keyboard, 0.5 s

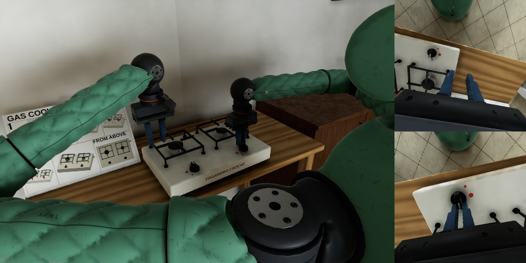R 144 507 845, 0 100 0, -87 0 -50, 11. L -139 376 662, 0 100 0, -87 0 -50, 28. Camera 1408, -2 47 88, 100 5 0

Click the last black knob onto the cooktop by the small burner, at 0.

R> f10 x11
